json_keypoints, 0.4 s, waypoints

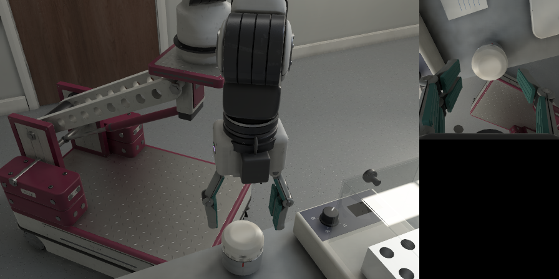R 611 -563 100, 0 0 -100, -87 -49 0, 78. Camera 725 -945 521, -32 74 -59, 92 39 -1
{"arm": {"points": [611.0, -563.6, 220.4, 654.1, -539.6, 100.6, 568.7, -587.0, 100.2]}}

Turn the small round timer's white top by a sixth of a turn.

{"arm": {"points": [611.3, -563.5, 269.9, 654.1, -539.6, 150.0, 568.7, -587.0, 149.8]}}
